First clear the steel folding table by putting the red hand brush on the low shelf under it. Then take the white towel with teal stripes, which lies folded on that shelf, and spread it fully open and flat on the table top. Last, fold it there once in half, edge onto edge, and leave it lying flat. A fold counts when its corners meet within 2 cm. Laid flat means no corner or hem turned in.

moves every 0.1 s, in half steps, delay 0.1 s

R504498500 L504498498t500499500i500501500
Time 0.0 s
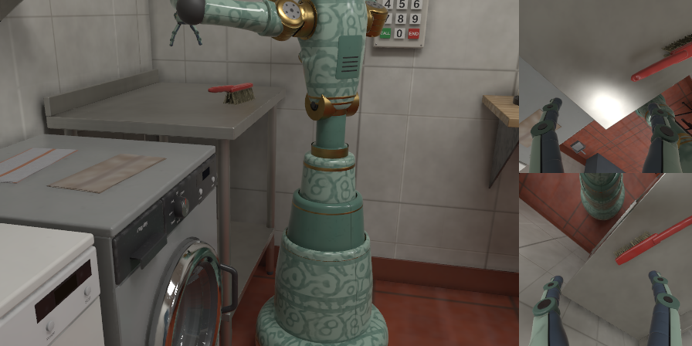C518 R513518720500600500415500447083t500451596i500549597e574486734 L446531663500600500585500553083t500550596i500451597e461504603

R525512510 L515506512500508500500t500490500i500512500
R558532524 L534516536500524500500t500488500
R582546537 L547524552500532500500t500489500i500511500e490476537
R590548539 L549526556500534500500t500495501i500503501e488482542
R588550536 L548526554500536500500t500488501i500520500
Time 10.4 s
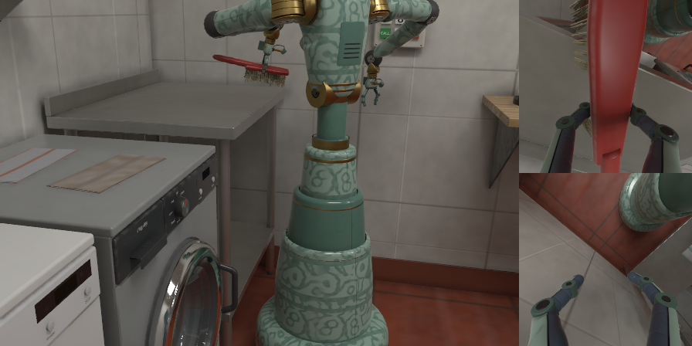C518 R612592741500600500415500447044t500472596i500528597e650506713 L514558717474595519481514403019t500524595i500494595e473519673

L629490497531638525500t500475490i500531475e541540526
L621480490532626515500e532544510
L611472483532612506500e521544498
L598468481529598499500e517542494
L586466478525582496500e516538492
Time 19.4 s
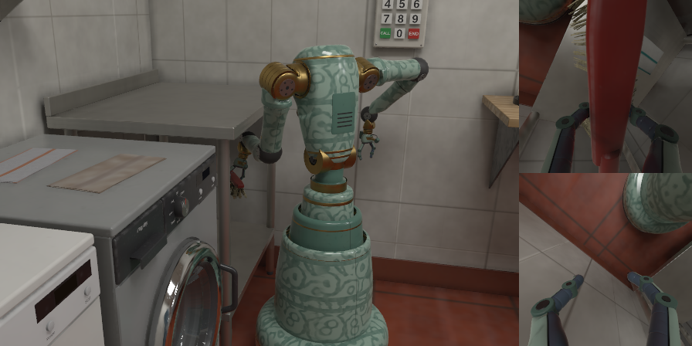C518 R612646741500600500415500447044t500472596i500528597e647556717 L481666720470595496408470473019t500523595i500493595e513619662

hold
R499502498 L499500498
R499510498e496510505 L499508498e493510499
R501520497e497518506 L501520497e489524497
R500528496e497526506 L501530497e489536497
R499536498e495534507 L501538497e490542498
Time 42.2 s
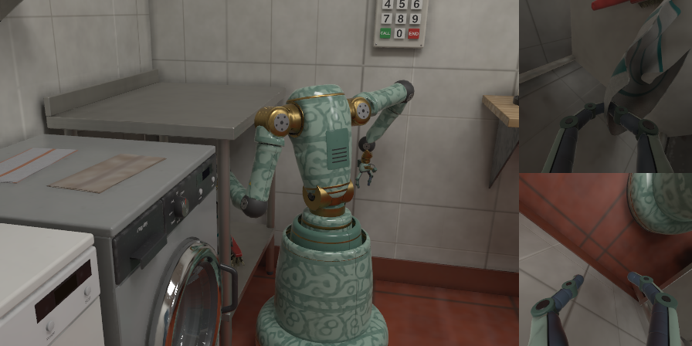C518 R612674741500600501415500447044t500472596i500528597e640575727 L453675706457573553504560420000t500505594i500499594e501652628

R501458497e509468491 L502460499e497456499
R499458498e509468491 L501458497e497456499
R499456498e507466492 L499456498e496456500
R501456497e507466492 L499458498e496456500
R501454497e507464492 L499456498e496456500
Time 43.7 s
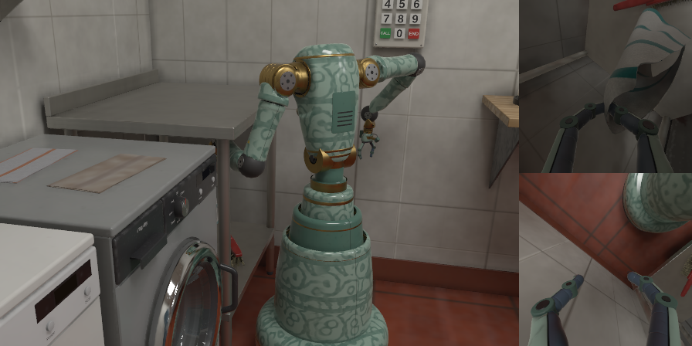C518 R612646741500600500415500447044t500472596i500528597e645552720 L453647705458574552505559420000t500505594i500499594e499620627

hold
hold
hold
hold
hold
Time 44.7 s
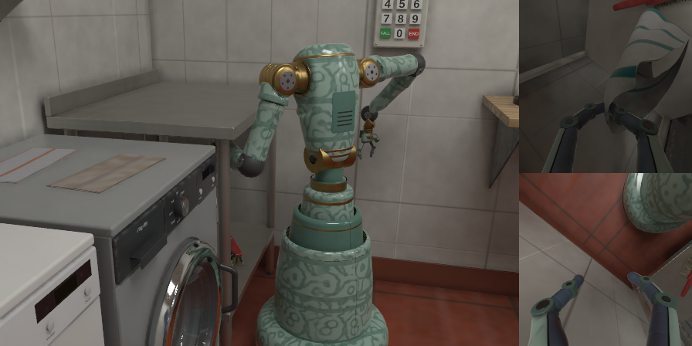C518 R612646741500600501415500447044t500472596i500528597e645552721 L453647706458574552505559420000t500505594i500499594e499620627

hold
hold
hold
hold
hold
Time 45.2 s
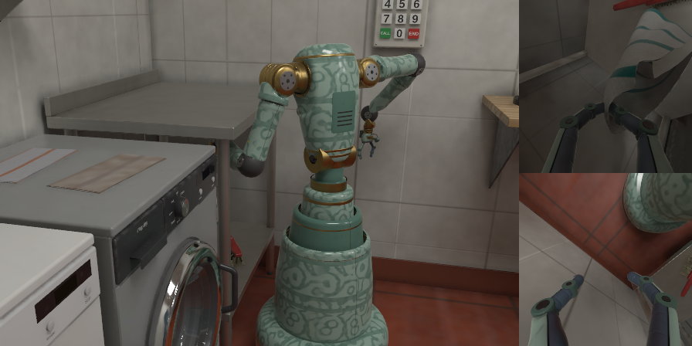C518 R612645741500600501415500447044t500472596i500528597e645552721 L453647706458574552505559420000t500505594i500499594e499620627

hold
hold
hold
hold
hold
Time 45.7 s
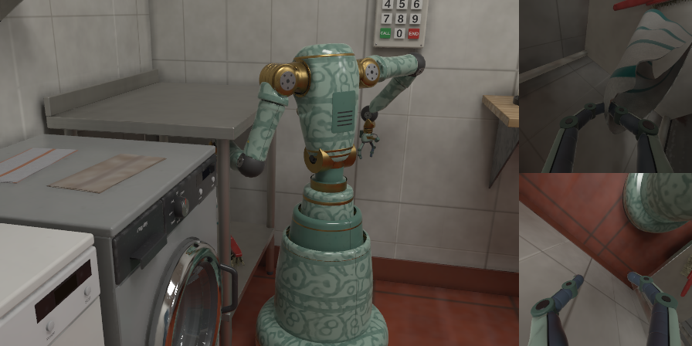C518 R612645741500600501415500447044t500472596i500528597e645552721 L453647706458574552505559420000t500505594i500499594e499620627

hold
hold
hold
hold
hold
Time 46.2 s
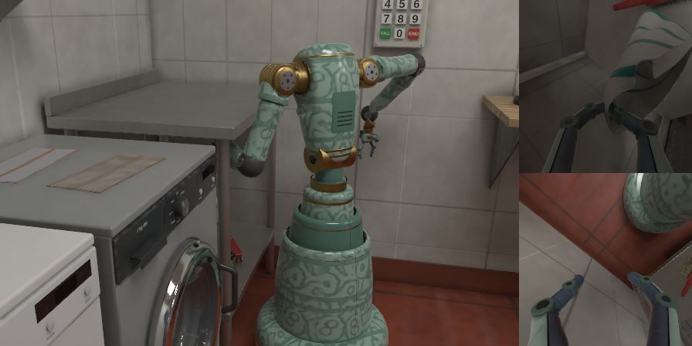C518 R612645741500600501415500447044t500472596i500528597e645552721 L453647706458574552505559420000t500505594i500499594e499620627

hold
hold
hold
hold
hold
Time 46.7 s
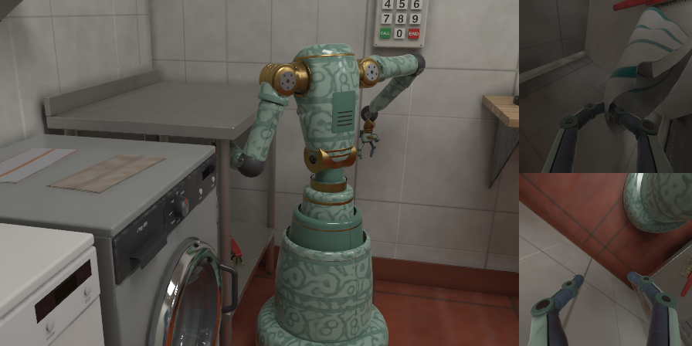C518 R612645741500600501415500447044t500472596i500528597e645552721 L453647706458574552505559420000t500505594i500499594e499620627

hold
hold
hold
hold
hold
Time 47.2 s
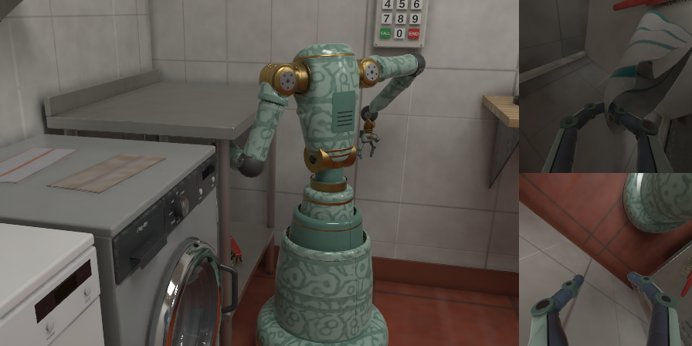C518 R612645741500600501415500447044t500472596i500528597e645552721 L453647706458574552505559420000t500505594i500499594e499620627

hold
hold
hold
hold
hold
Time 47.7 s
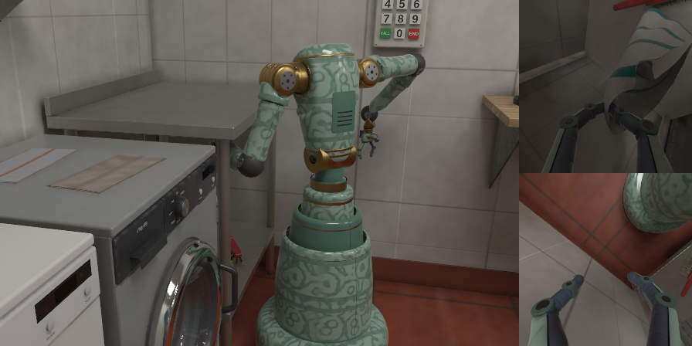C518 R612645741500600501415500447044t500472596i500528597e645552721 L453647706458574552505559420000t500505594i500499594e499620627

hold
hold
hold
hold
L513502503500504500500
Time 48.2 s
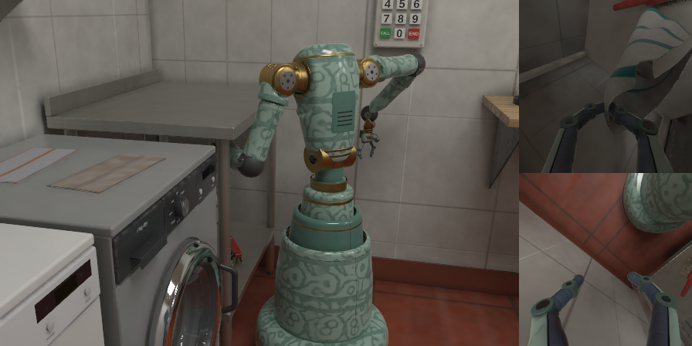C518 R612645741500600501415500447044t500472596i500528597e645552721 L453647706458574552505559420000t500505594i500499594e499620627

L547510516497518499500
L598522533493538499500
L650528542491556500500e531508504
L690524541489572501500e539510507
L717516532488582502500e540510508
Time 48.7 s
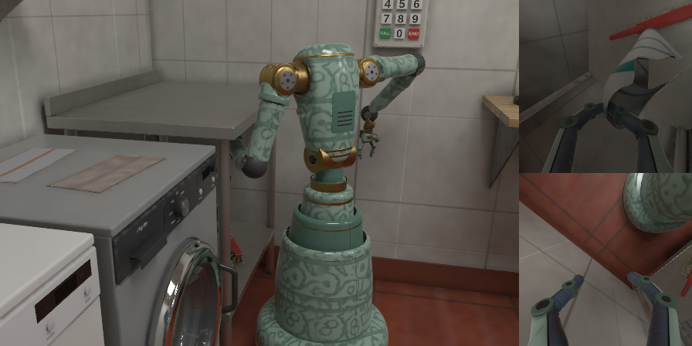C518 R612645741500600501415500447044t500472596i500528597e645552721 L478652713476577559479555419000t500505594i500499594e505622627

L722504516488584504500e538510512
L708490498489580506500e537508515
L680482486491572505500e533506517
L638482480493556504500
L588484484497538504500
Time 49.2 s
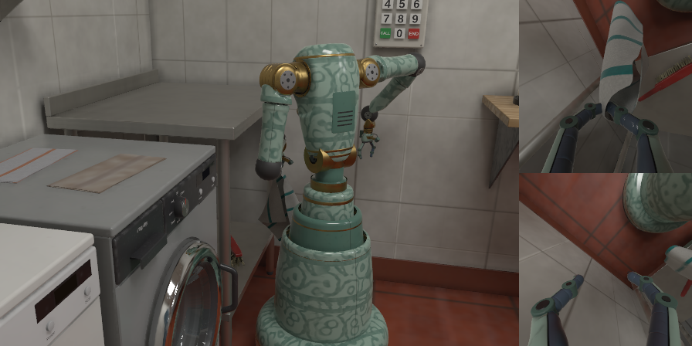C518 R612645741500600501415500447044t500472596i500528597e645552721 L535651714516583553425545451000t500505594i500499594e515624630

L540490491499518503500
L512496496
hold
hold
hold
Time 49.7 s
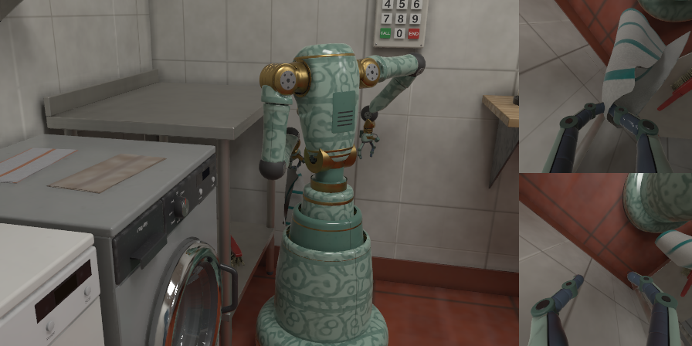C518 R612645741500600501415500447044t500472596i500528597e645552721 L541650713519584551421544457000t500505594i500499594e516624631

hold
hold
hold
hold
hold
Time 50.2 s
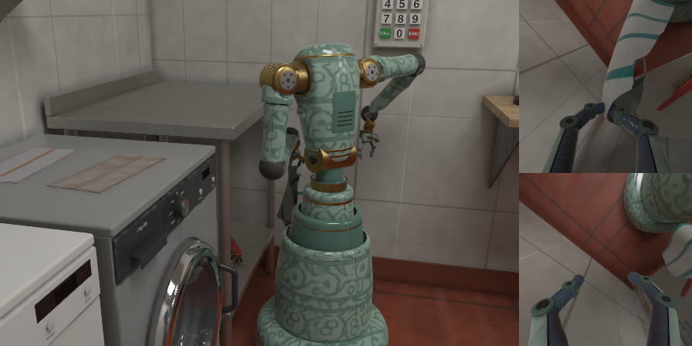C518 R612645741500600501415500447044t500472596i500528597e645552721 L540650713519584551421544457000t500505594i500499594e516624631

R499494498 L499494498
R499486498e502492499 L499486498e493488504
R499474498e503482496 L499474498e488474504
R501464497e505474493 L499466498e487462505
R501456497e505466493 L499458498e487458505
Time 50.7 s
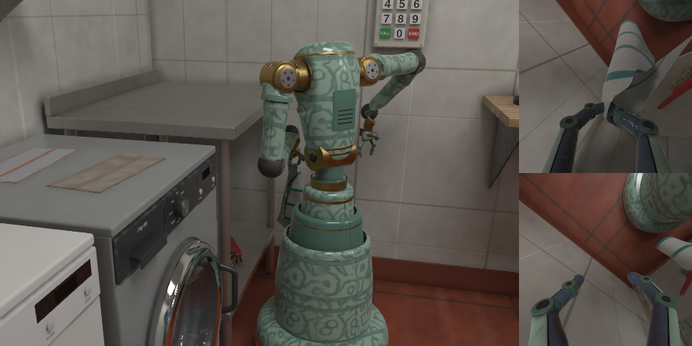C518 R612642741500600501415500447044t500472596i500528597e645548720 L540646714519584551421544457000t500505594i500499594e514619632

R499448498e503458494 L499448498e488456506
R499446498e503456496 L499446498e489456506
R499450498e503458496 L501450497e493456504
R499454498e503464494 L501454497e495456503
R499456498e505466493 L499456498e493456504
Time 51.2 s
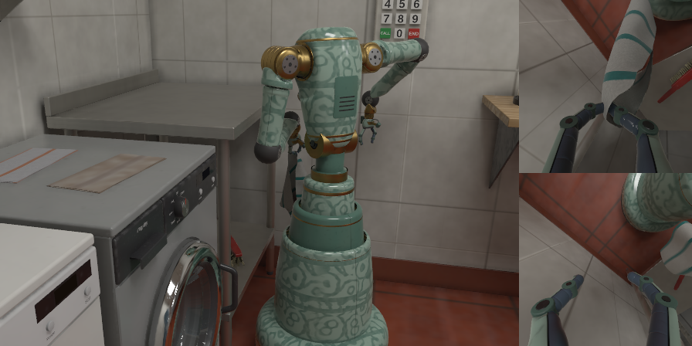C518 R612629741500600500415500447044t500472596i500528597e646536718 L540633713519584551421544457000t500505594i500499594e511607633

R499458498e505468493 L499458498e495456503
R501458497e503466494 L499458498e495456503
R501456497e504464495 L499456498e495456503
R499458498e504466495 L499458498e495456503
R499456498e504466495 L501458497e495456503
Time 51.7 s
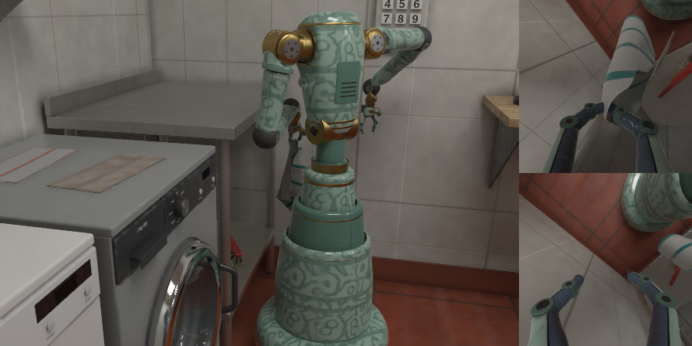C518 R612617741500600501415500447044t500472596i500528597e647526717 L540621714519584551421544457000t500505594i500499594e510595633

R500454496e503464494 L501456497e495456503
R498454496e504464495 L499456498e495456503
R499458498e503466496 L499458498e496456502
R501460497e503468496 L499458498e496456502
R500458496e503466496 L499458498e495456503
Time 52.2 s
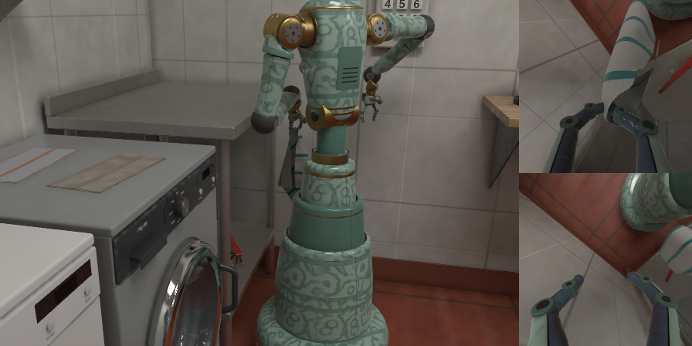C518 R612606741500600501415500447044t500472596i500528597e648516716 L540610714519584551421544457000t500505594i500499594e509583634

R499456498e503466496 L499458498e495456503
R499458498e503466496 L500458496e495456503
R501456497e503464496 L500458496e492456502
R500460496e503468496 L499460498e493456504
R499468498500500500500e503478496 L499468498e495456503
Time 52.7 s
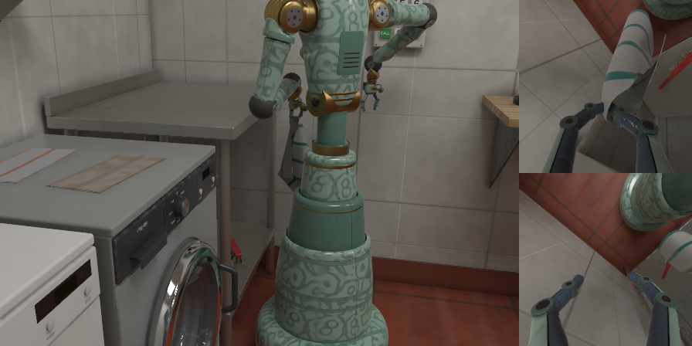C518 R612595741500600501415500447044t500472596i500528597e649507715 L540599713519584551421544457000t500505594i500499594e507572634

R499480498e501488497 L501480497e496466500
hold
R500496496 L499496498
hold
hold
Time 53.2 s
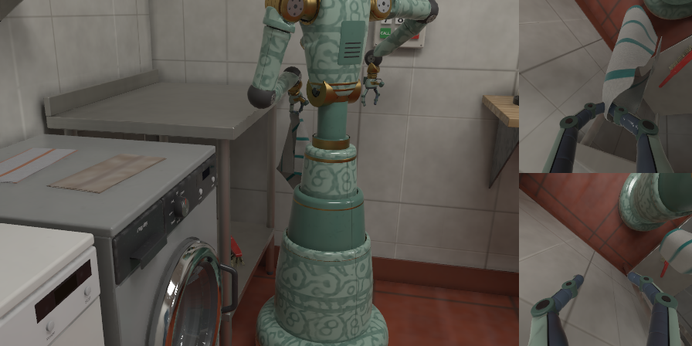C518 R612592741500600500415500447044t500472596i500528597e649505714 L540596714519584551421544457000t500505594i500499594e506567634

hold
hold
hold
L499498498500502500500
L502494499498504501500
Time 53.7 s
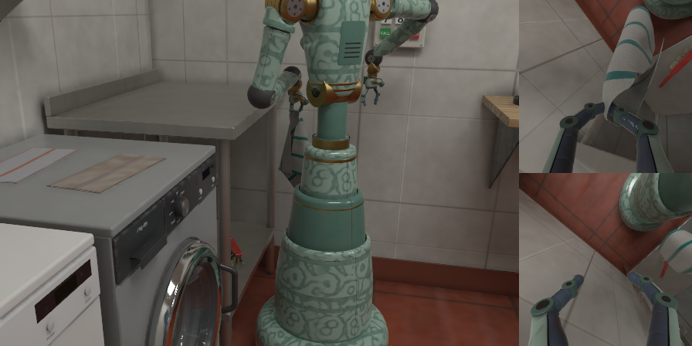C518 R612592741500600500415500447044t500472596i500528597e649505714 L540596714519584551421544457000t500505594i500499594e506567634

L506488503496508502500e489494522
L513478507493514504500e480490540
L515472508490520507500e474484554
L518466509487526509500e470476565
L518464504484532513500e467466576
